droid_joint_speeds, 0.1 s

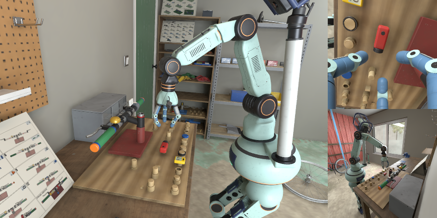R joints -26 12 104 -6 55 45, 405 191 1041, 3 -1 -100, 96 -28 3, 49, tips 0 -33 146, 28 16 146, -28 17 146. Torso joints 267. Base. Camera 283 1038 1410, 14 -93 -34, -98 -17 5

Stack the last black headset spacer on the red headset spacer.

[-0.29, -0.05, 0.68, -0.09, -0.62, 0.86, 0.65, 0.000, 0.000, 0.000, 0.000, 0.000, 0.000, 0.000, 0.000, 0.000, 0.000, 0.000, 0.000, 0.00]
